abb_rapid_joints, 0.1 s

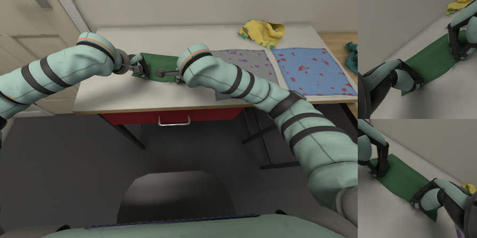R joints 66 32 -47 118 71 -124 131, 517 -21 864, 7 25 -97, 98 -17 2, 0, tips 12 37 103, 17 43 105, 4 41 104. L joints 68 56 -50 118 73 -83 93, 539 91 864, -3 -26 -96, -99 17 -2, 0, tips 12 -38 103, 17 -44 105, 3 -41 104. Torso joints 156. Base. Head -3 52. Camera 189 -4 1243, 41 -4 -91, -6 -100 1
T_ROB_R: MoveAbsJ [66.4,32.3,-46.7,118.1,71.1,-124.5,130.8], vmax, fine, tool0;
T_ROB_R: g_MoveTo 0.0;
T_ROB_R: Set_thumb [12.1,36.8,103.4];
T_ROB_R: Set_index [17.4,42.5,105.0];
T_ROB_R: Set_middle [4.2,41.2,104.1];
T_ROB_L: MoveAbsJ [68.0,56.0,-49.8,117.7,73.4,-82.6,92.5], vmax, fine, tool0;
T_ROB_L: g_MoveTo 0.0;
T_ROB_L: Set_thumb [12.0,-38.1,103.2];
T_ROB_L: Set_index [17.1,-43.8,105.2];
T_ROB_L: Set_middle [3.1,-41.4,103.9];
Set_torso [155.6];
Set_base [0.0,0.0,0.0];
Set_head [-3.3,51.7];

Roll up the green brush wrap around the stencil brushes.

T_ROB_R: MoveAbsJ [66.3,32.1,-47.1,119.1,71.8,-125.9,132.5], vmax, fine, tool0;
T_ROB_R: Set_thumb [13.9,47.6,99.2];
T_ROB_R: Set_index [16.7,34.3,101.5];
T_ROB_R: Set_middle [4.2,38.9,103.1];
T_ROB_L: MoveAbsJ [67.3,56.8,-49.7,119.3,73.2,-82.8,93.3], vmax, fine, tool0;
T_ROB_L: Set_thumb [14.3,-48.7,98.8];
T_ROB_L: Set_index [16.7,-35.8,101.8];
T_ROB_L: Set_middle [3.3,-40.1,103.6];
Set_base [-0.2,0.0,0.0];
